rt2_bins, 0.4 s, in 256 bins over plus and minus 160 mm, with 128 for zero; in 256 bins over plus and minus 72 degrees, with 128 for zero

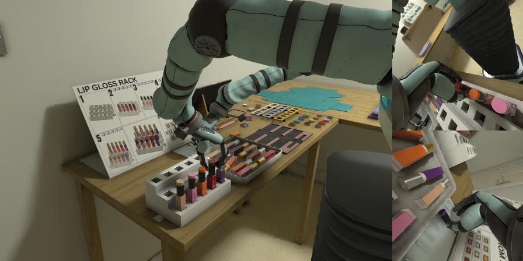R 587 -222 43, 35 -11 -93, 30 95 0, 25, tips 12 21 105, 18 59 106, 3 58 106. L 455 23 103, 0 1 -100, 76 64 0, 23, tips 13 -22 104, 18 -58 106, 3 -57 105. Base. Camera 224 652 466, 37 -85 -37, -92 -40 0

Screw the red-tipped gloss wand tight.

0 128 128 128 128 128 128 175 128 128 128 128 128 128 128 128 128 127 127 128 128 128 205 181 128 128 128 128 128 128 128 128 128 128 128 128
